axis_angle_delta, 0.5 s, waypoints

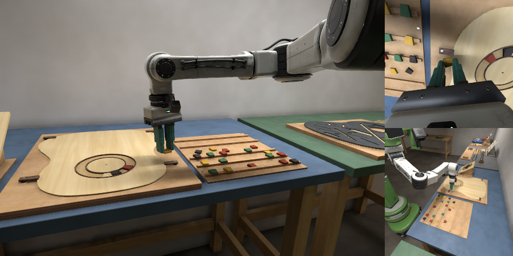R 794 96 53, -2 -7 -100, -23 97 -6, 22. Base. Camera 167 315 295, 87 -42 -27, -43 -90 4

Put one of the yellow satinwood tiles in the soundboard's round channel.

position: 1.8 8.9 -1.3; rotation: -0.07 -0.08 -0.99 27.9; gripper: 1.2
